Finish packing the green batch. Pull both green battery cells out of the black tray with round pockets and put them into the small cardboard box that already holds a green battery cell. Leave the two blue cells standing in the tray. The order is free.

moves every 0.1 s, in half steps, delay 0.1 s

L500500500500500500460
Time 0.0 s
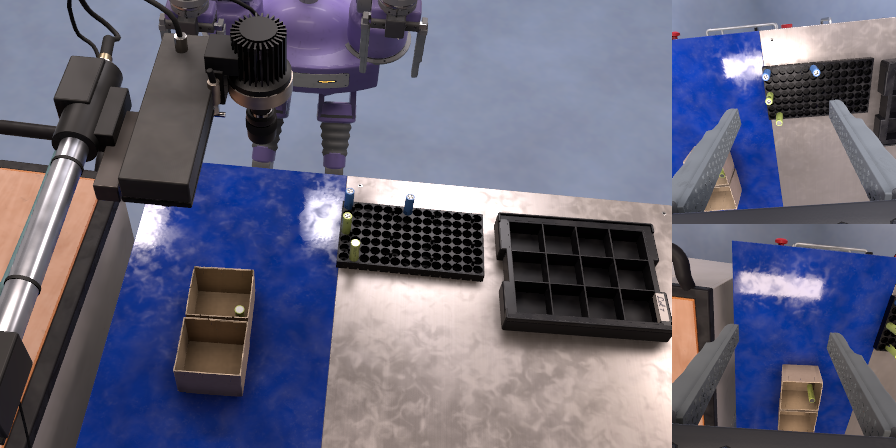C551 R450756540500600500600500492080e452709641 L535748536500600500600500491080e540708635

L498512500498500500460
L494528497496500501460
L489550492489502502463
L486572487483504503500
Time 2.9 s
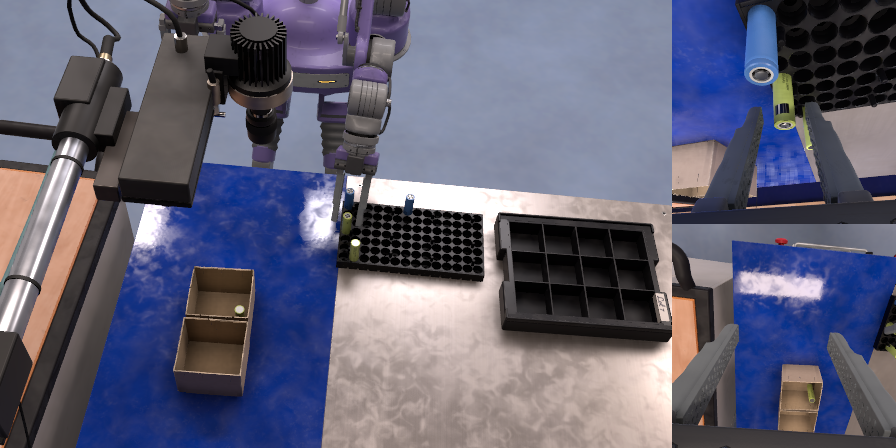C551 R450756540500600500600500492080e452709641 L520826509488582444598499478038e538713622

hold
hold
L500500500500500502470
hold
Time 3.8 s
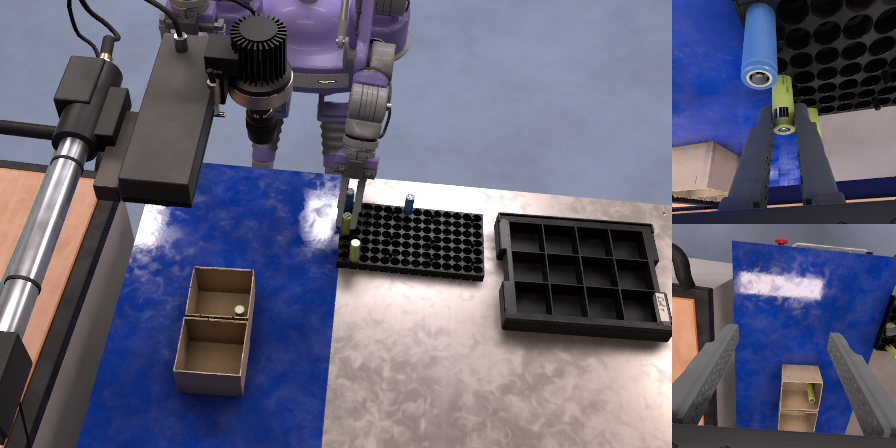C551 R450756540500600500600500492080e452709641 L520826509487582444598500478017e538713622

L500484500
L500468500
L500450502
L500436500
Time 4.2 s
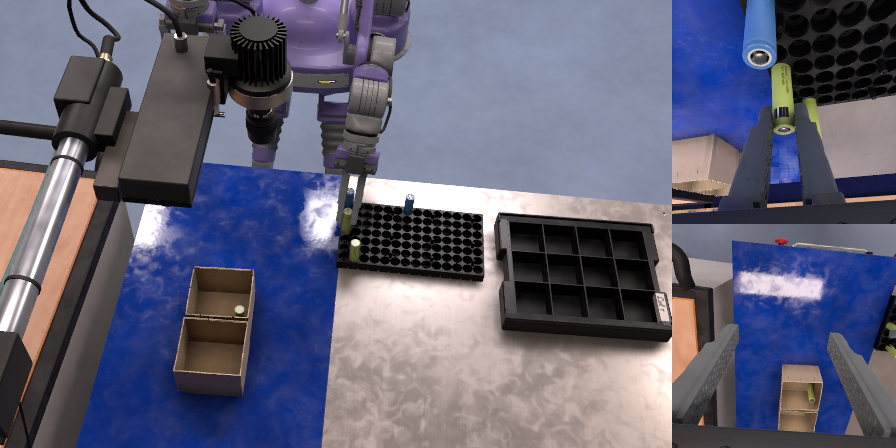C551 R450756540500600500600500492080e452709641 L520819509488582444598500478017e538711627

L495422495
L484416485
L461432467
L438456448
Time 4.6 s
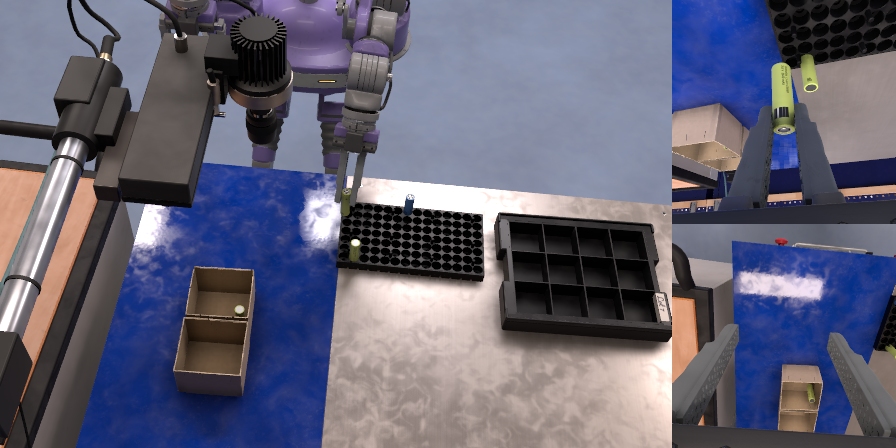C551 R450756540500600500600500492080e452709641 L516803505488582445598500478017e539709633

L426478438
L423492433
L423498433
L423502433
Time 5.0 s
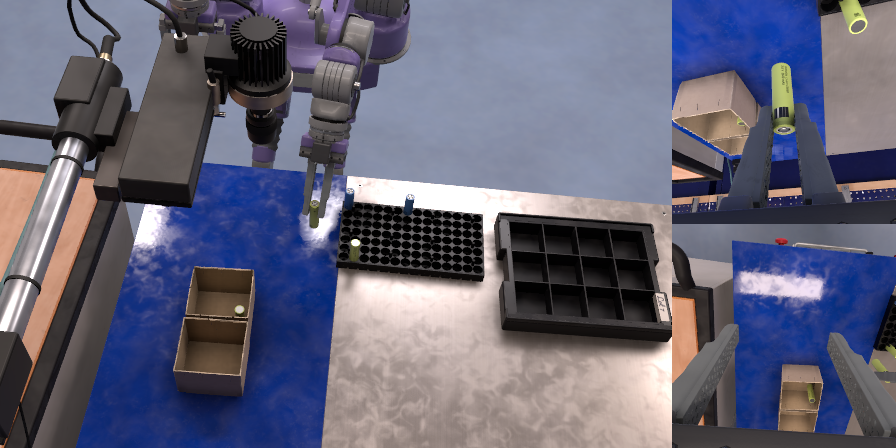C551 R450756540500600500600500492080e452709641 L499800491488582445598500479017e534714620

L423502431
L423502429
L423502433
L422500437
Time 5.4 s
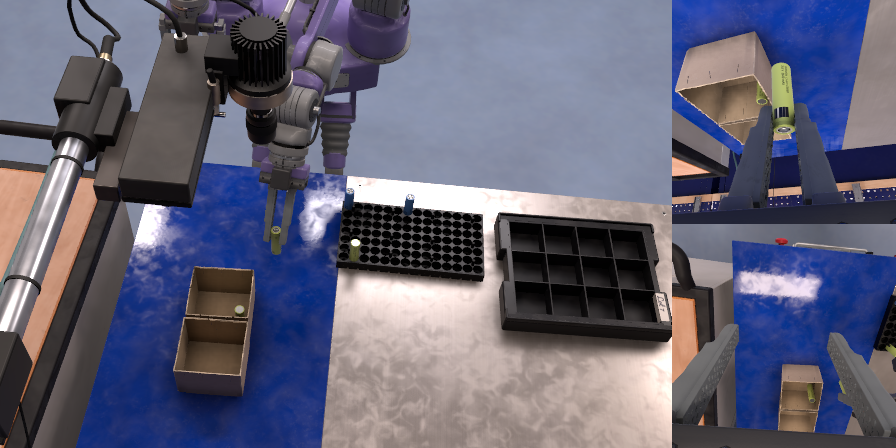C551 R450756540500600500600500492080e452709641 L482800475488582445598500478017e526724605

L426498438
L430500436
L435502441
L446502451498500500500
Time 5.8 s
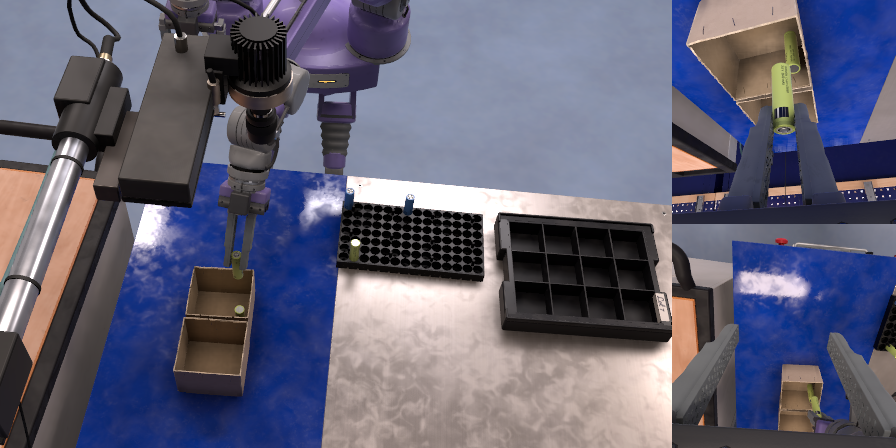C551 R450756540500600500600500492080e452709641 L466801462488583445598500478017e516740591

L461506467
L475510479
L490508490
hold
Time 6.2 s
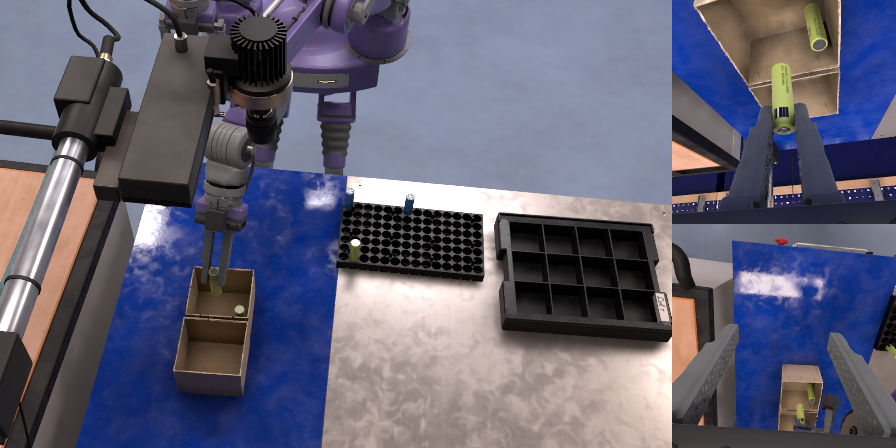C551 R450756540500600500600500492080e452709641 L460802456488582444598500478017e511751586

L500500500
hold
L500502500
L500518500
L498536502
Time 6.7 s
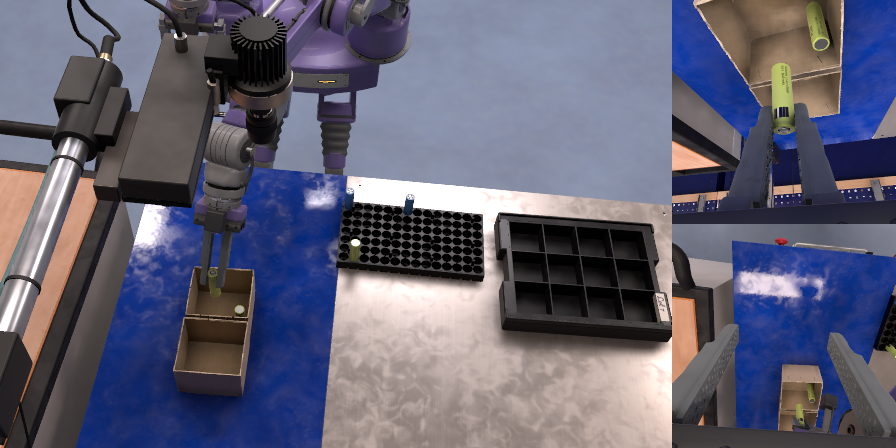C551 R450756540500600500600500492080e452709641 L460803456488582444598500478017e512751586

L498554502
L500564500
L502562500
L502556502
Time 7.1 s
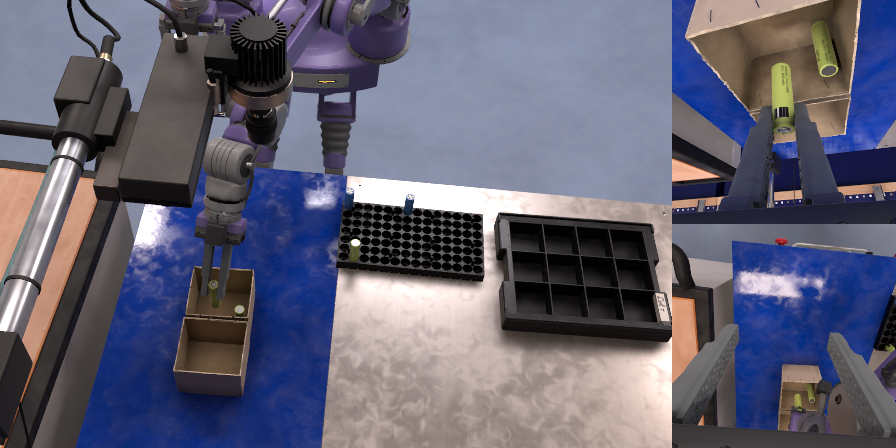C551 R450756540500600500600500492080e452709641 L460815456488582444598500478017e511752586

L500548502
L500538500
L500526500
L500518500
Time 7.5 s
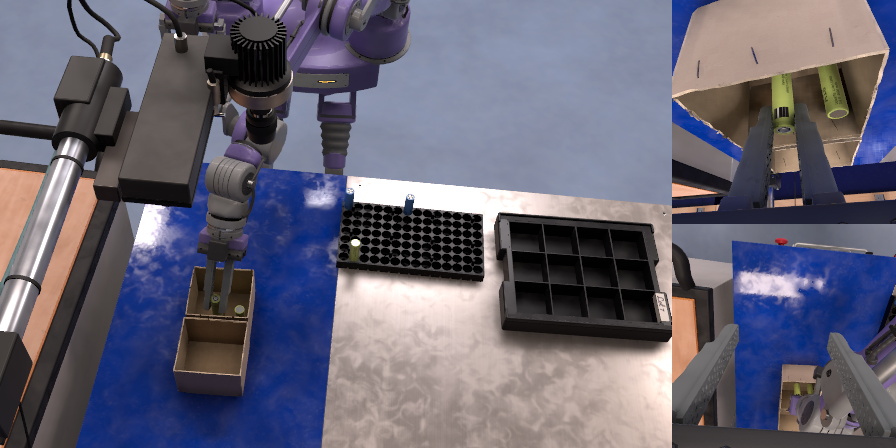C551 R450756540500600500600500492080e452709641 L460825457488582444598500478017e511754584

hold
L500502500
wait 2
L500500500500500500514
L500500500500500500510
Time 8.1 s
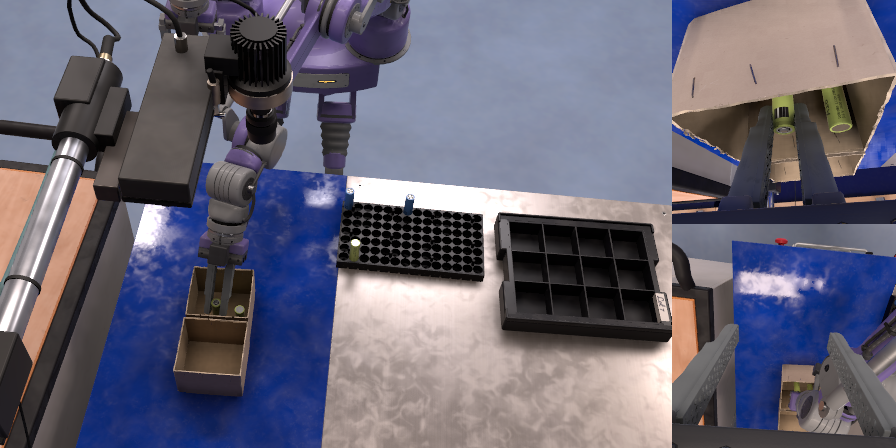C551 R450756540500600500600500492080e452709641 L460827457488582444598500478017e511754584

hold
hold
L500492500
L500476500
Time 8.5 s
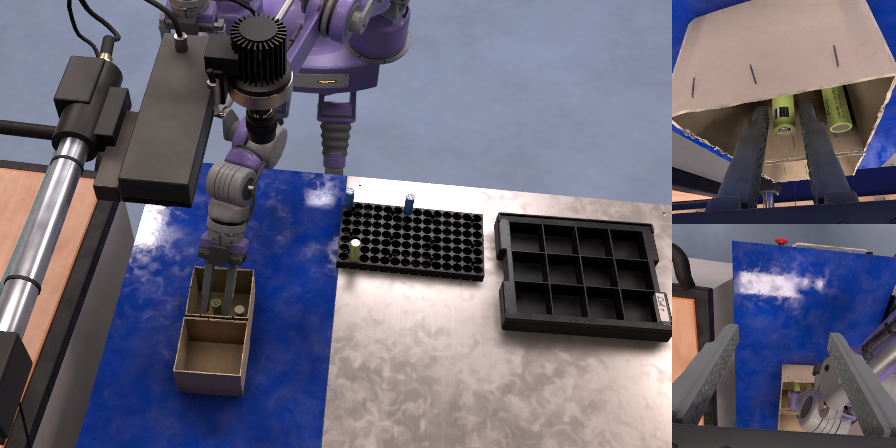C551 R450756540500600500600500492080e452709641 L460827457488582444598500478027e511754584

L500454500
L500434500
L514426511
L538432527502498500500
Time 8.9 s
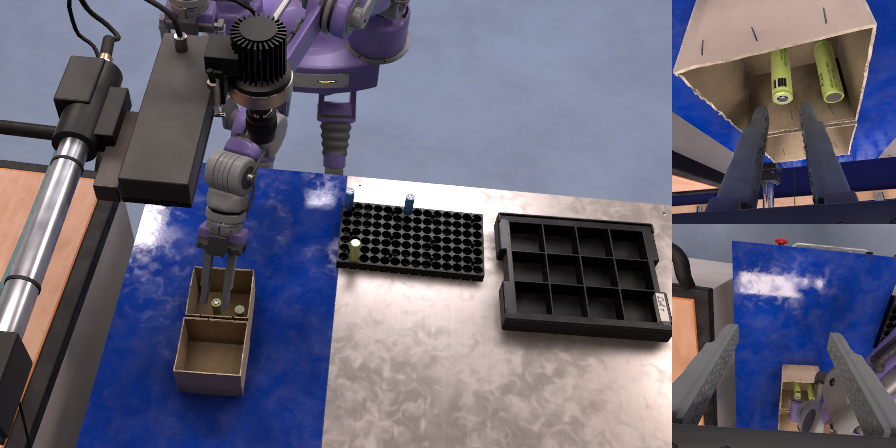C551 R450756540500600500600500492080e452709641 L460815457488582444598500478027e512749587

L563452542502496500500
L579476555502494500500
L587492561504492499500
L590500563504492499500
